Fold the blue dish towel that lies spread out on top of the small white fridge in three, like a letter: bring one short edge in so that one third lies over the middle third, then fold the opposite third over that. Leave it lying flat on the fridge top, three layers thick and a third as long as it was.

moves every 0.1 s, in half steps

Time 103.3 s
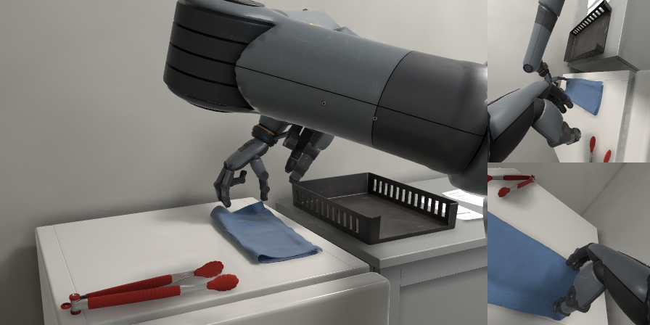C512 R498589559504600501404504474072t516502624i528591624m506591625r487540567e600538532 L520554476454589504489498401042t517482623i526424625m506424624r487460567e494503374

R494514511499484507500
R493516514500490504500
R494516516
R494516516
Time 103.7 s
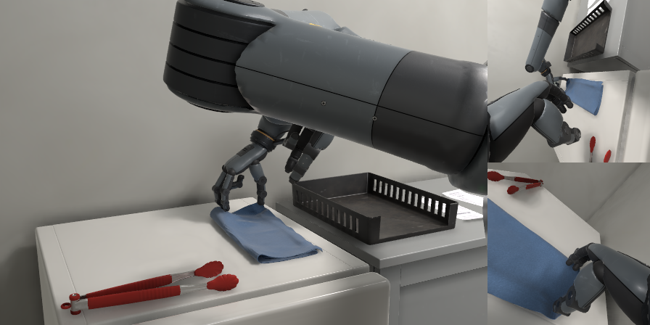C512 R496592562500600500406500466072t516502624i528591624m506591625r487540567e596541531 L520554476454589504489498401042t517482623i526424625m506424624r487460567e494503374

R494514516
R494514516
R494516516
R496514515
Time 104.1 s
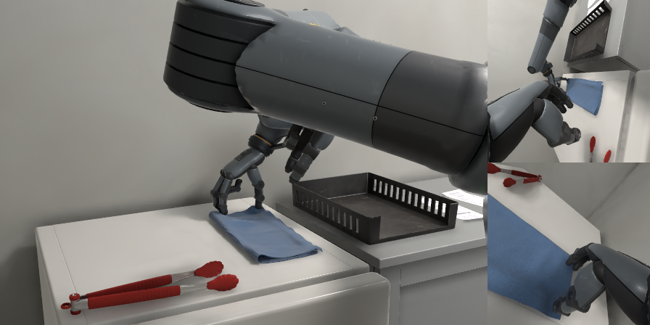C512 R495595566500600500406500466072t516502624i528591624m506591625r487540567e592543530 L520554476454589504489498401042t517482623i526424625m506424624r487460567e494503374

R497508508
R499498503
R500472500
R502446499e508472508
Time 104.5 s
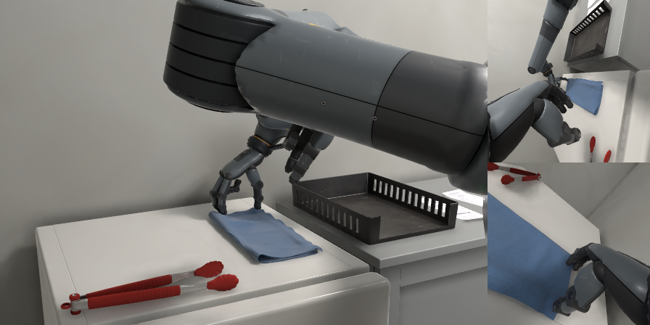C512 R495594567500600500406500466072t516502624i528591624m506591625r487540567e591543530 L520554476454589504489498401042t517482623i526424625m506424624r487460567e494503374

R505428496500504500500
R510418493500506500500
R515410489500510500500
R518406486500512500500
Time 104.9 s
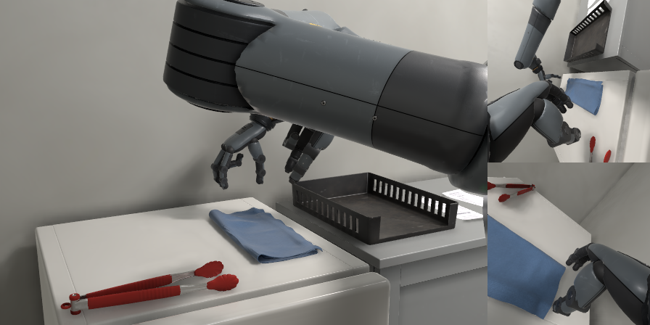C512 R497577566500600501405500470072t516502624i528591624m506591625r487540567e596535532 L520554476454589504489498401042t517482623i526424625m506424624r487460567e494503374

R516418486500510500500
R511436491500508500500
R506464495
hold
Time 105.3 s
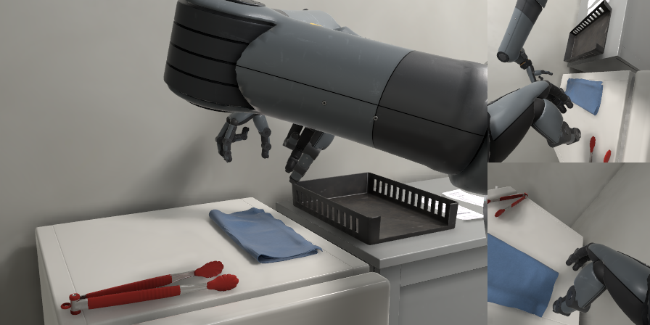C512 R499563564500600501403500476072t516502624i528591624m506591625r487540567e601529533 L520554476454589504489498401042t517482623i526424625m506424624r487460567e494503374

hold
hold
hold
hold
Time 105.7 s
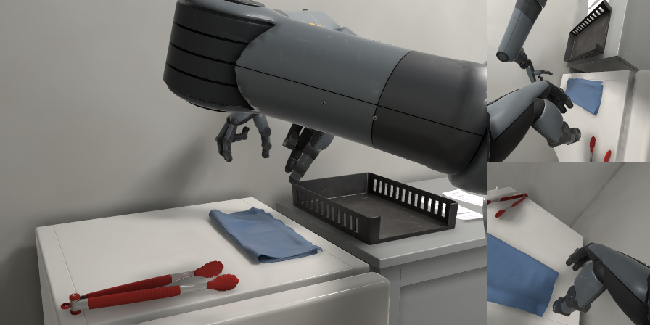C512 R499563564500600501403500476072t516502624i528591624m506591625r487540567e601529533 L520554476454589504489498401042t517482623i526424625m506424624r487460567e494503374

hold
hold
hold
hold
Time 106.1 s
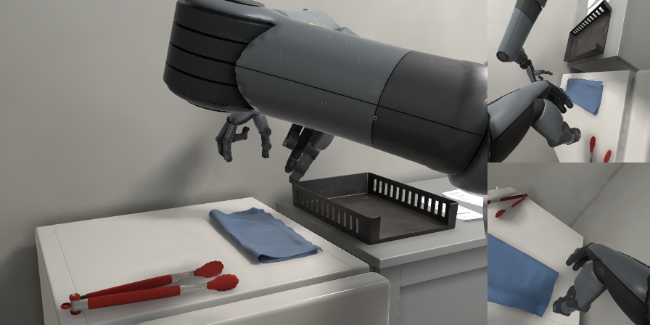C512 R499563564500600501403500476072t516502624i528591624m506591625r487540567e601529533 L520554476454589504489498401042t517482623i526424625m506424624r487460567e494503374

hold
hold
hold
hold
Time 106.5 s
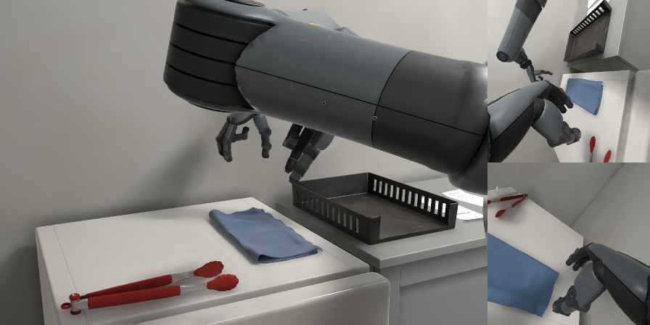C512 R499563564500600501403500476072t516502624i528591624m506591625r487540567e601529533 L520554476454589504489498401042t517482623i526424625m506424624r487460567e494503374

done
